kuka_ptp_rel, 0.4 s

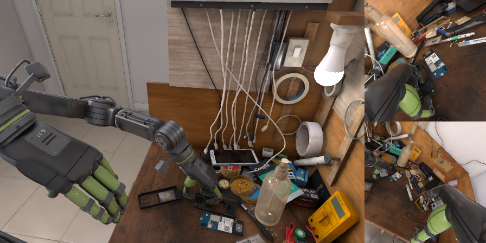R joints 103 20 -76 104 -111 101 -101, 472 -14 1019, 0 0 -100, 100 0 0, 96, tips 15 -12 123, 21 106 124, 4 106 125, -13 107 122, -28 104 102. L joints 59 33 -55 71 52 -59 23, 649 203 760, -1 -10 -99, -99 16 -1, 19, tips 17 -22 107, 17 -69 108, 6 -44 68, -10 -41 62, -21 -40 56. Torso joints 304. Camera 656 -218 1309, -13 83 -54, 99 15 0

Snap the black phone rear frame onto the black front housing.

R: PTP_REL {A1 0.04, A2 0.01, A3 0.03, A4 0.11, A5 0.03, A6 0.06, A7 0.09}
L: PTP_REL {A1 0.23, A2 2.34, A3 0.69, A4 6.62, A5 -1.34, A6 -4.24, A7 5.05}
L: GRIP(4.3)
L: SET_thumb({thumb_x 0.2, thumb_y -3.4, thumb_z -0.8})
L: SET_index({index_x 0.8, index_y 2.9, index_z -1.0})
L: SET_middle({middle_x 0.0, middle_y -0.1, middle_z -2.5})
L: SET_ring({ring_x -0.4, ring_y -0.9, ring_z -2.5})
L: SET_little({little_x -0.4, little_y 0.2, little_z -1.3})
